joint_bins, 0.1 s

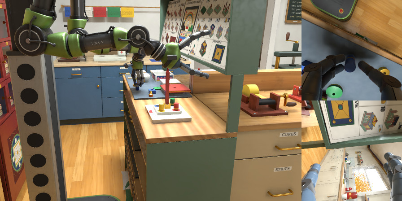R joints 10 -27 126 0 -46 0, 506 -295 1162, 98 -17 5, -5 1 100, 126, tips 0 -75 146, 12 74 147, -12 74 147. L joints 13 -11 99 -40 -93 -84, 357 358 910, 0 0 -100, -34 94 0, 27, tips 0 22 146, 12 -21 147, -12 -23 147. Torso joints 816. Base. Camera 158 -1148 1277, 18 94 -30, 98 -18 1

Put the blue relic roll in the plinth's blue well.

128 128 128 128 128 128 255 128 128 128 128 128 128 128 128 128 128 128 128 128 128 128 34 128 126 128 128 130 128 128 130 128 128 128 128 128
